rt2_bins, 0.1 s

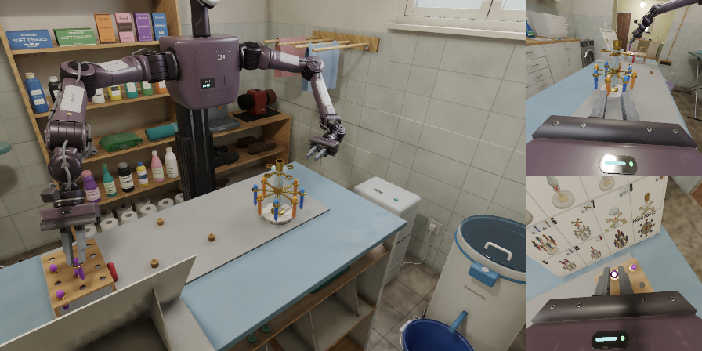R 609 -661 998, 53 -21 -82, -37 -93 0, 14. L 536 188 976, 25 -95 -17, -97 -25 0, 25. Base. Camera 1290 -660 1521, -68 54 -49, 62 79 1

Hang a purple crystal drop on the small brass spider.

0 127 142 137 128 130 138 238 128 128 128 128 128 128 197 128 128 128
